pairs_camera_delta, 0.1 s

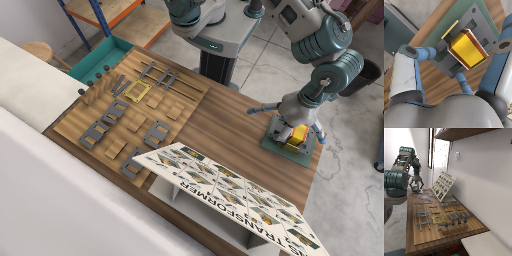R 303 -6 617, 0 43 90, -47 79 -38, 72, tips 0 -49 157, 126 0 136, 0 42 157, -113 0 146. Base. Camera 617, 1 -42 -91

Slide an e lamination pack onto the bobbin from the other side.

position x=+2 y=+0 z=-1 grip=-15 thumb thumb_x=+0 thumb_y=+29 thumb_z=-9 index index_x=+0 index_y=+0 index_z=+0 middle middle_x=+0 middle_y=-46 middle_z=-24 ring ring_x=+0 ring_y=+0 ring_z=+0 | base forward=+0 left=+0 turn_left=+0.0
